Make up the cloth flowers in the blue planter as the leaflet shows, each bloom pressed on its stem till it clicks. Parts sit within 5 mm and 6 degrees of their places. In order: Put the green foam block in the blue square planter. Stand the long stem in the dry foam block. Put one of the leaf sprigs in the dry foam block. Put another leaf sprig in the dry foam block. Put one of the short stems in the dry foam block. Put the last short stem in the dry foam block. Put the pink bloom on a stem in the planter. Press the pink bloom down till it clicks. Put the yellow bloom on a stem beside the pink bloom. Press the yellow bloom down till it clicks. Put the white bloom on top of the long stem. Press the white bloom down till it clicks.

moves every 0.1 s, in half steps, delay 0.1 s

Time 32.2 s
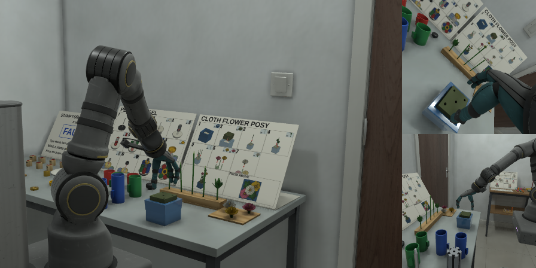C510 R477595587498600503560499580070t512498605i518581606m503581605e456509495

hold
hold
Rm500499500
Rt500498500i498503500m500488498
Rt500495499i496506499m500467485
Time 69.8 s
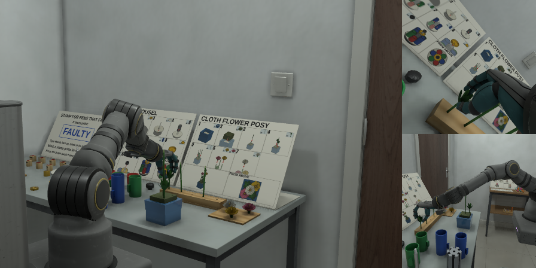C510 R477603647523592532557461573027t513518605i518557606m504558606e455541538

hold
R501484499
R501468499
R503450500
R503436497
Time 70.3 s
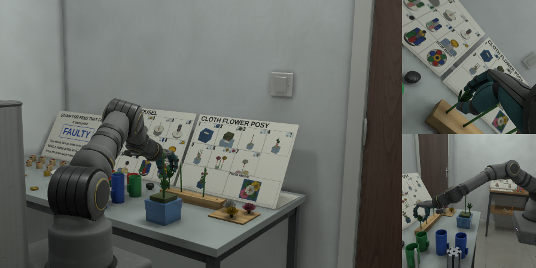C510 R477600647523592532557461573027t513518605i518557606m504558606e455540537

R502412493500506500500
R501392483500514500500
R499378460501526499500
R497378435501536499500
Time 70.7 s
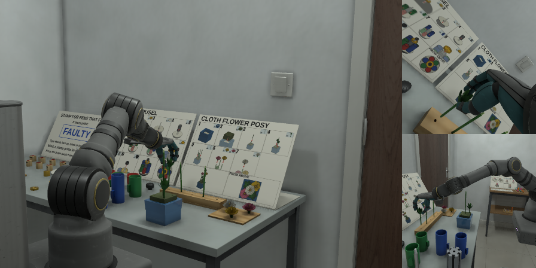C510 R477585645524592531560461569027t513518605i518557606m504558606e454535534

R496398404500544497500
R494422378500548497500
R494454360499550496500
R494480348499552496500
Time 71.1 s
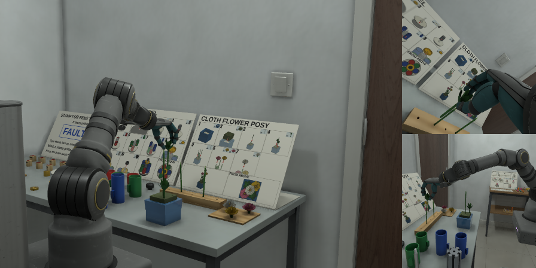C510 R476572632531592526572460556027t513518605i518557606m504558606e450523525

R496502344499554496500
R497518346499552496500
R498534356497548497500
R499546371497542497500
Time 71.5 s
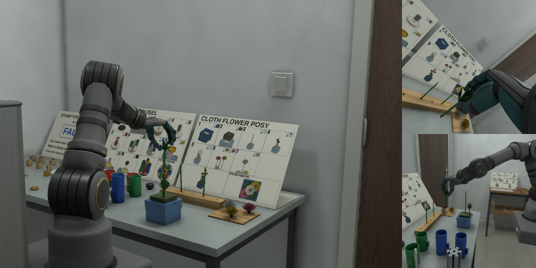C510 R476572609538591517584458535027t513518605i518557606m504557606e446515514

R499550404499532499500
R502550436499522499500
R502536466
hold
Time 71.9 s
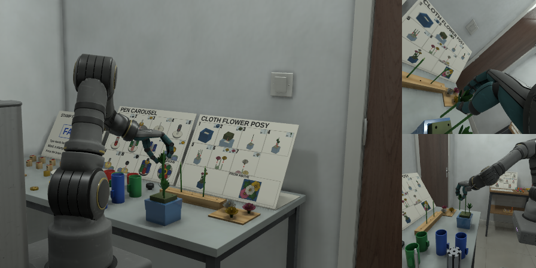C510 R475579594541590510588457521027t513518605i518557606m504557606e444514512

hold
hold
hold
hold
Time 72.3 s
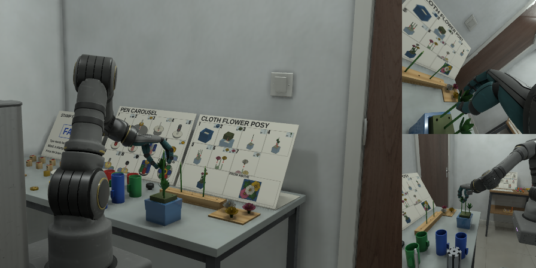C510 R475581593542590509588457520027t513518605i518557606m504557606e444514512

hold
R500502500497502497500e507506507
R499504501496502493500
R497506503495500486500
R497508503494500481500
R496508501494500481500
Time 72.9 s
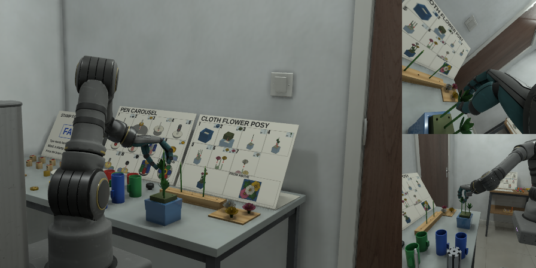C510 R475582593546589507586454521027t513518605i518557606m504557606e445515514

R496508501496500484500
R499510501496500490500
R500512500
R501516499
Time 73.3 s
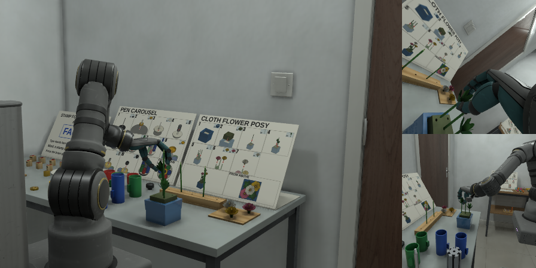C510 R474583594553585505582448522027t513518605i518557606m504557606e444517517

R501518499
R501518499
R501516499
hold
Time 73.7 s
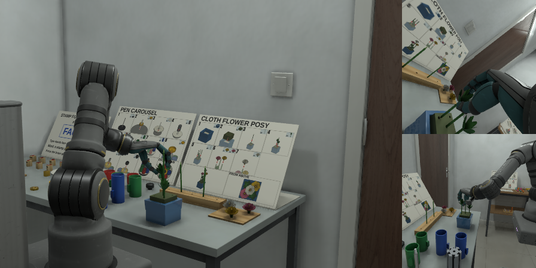C510 R474586593553585505582447522026t513519605i518557606m504557606e444518518

Rt500504499i500497499m500498499
Ri500497499
R503500500
Rm500499500
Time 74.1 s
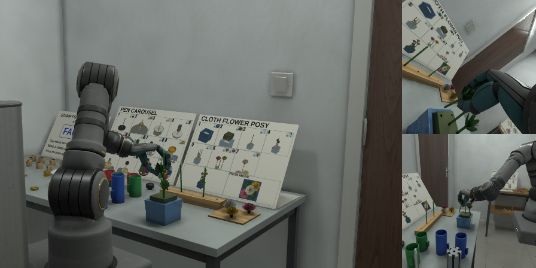C510 R474587593553585505582447522020t513522604i518554605m504555605e444518519

Ri500499500
hold
hold
R501492499
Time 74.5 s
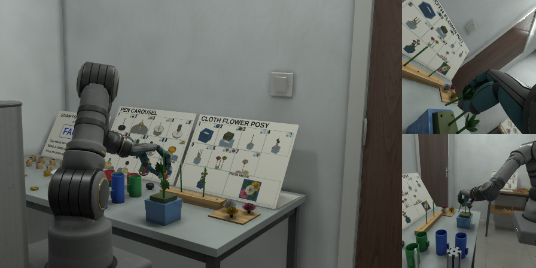C510 R475587594553585505582447522019t513522604i518554605m504554605e444518519

R501486499
R501482499
R501482499
hold
